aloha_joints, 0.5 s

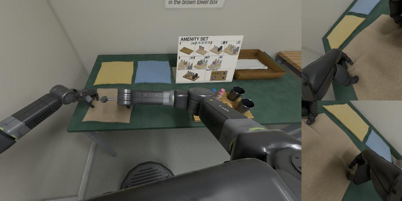R joints 61 10 -84 86 24 -82 83, 498 33 16, -1 1 -100, 100 -9 -1, 8, tips 14 28 124, 17 57 123, 6 45 63, -10 42 56, -22 42 51. L joints 55 47 -69 86 57 -46 16, 555 235 17, 1 0 -100, -91 41 -1, 26, tips 14 -17 125, 14 -73 126, 6 -44 74, -9 -40 66, -21 -40 59. Torso joints 332. Base. Head -12 52. Camera 70 -15 596, 59 -13 -80, -21 -98 0
[0.966, 0.819, -1.205, 1.493, 0.988, -0.799, 0.288, 0.27, 0.014, -0.017, 0.125, 0.014, -0.073, 0.126, 0.006, -0.044, 0.074, -0.009, -0.040, 0.066, -0.021, -0.040, 0.059, 1.060, 0.177, -1.463, 1.498, 0.424, -1.435, 1.451, 0.09, 0.014, 0.028, 0.124, 0.017, 0.057, 0.123, 0.006, 0.045, 0.063, -0.010, 0.042, 0.056, -0.022, 0.042, 0.051, 0.332, 0.000, 0.000, 0.000, -0.209, 0.909]

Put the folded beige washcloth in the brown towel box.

[0.961, 0.816, -1.209, 1.484, 0.988, -0.798, 0.285, 0.02, 0.016, -0.031, 0.123, 0.016, -0.058, 0.123, 0.006, -0.044, 0.070, -0.010, -0.040, 0.062, -0.020, -0.040, 0.056, 1.058, 0.179, -1.467, 1.488, 0.413, -1.427, 1.453, 0.00, 0.016, 0.040, 0.122, 0.017, 0.054, 0.122, 0.006, 0.045, 0.063, -0.010, 0.042, 0.056, -0.021, 0.041, 0.052, 0.332, 0.000, 0.000, 0.000, -0.209, 0.908]
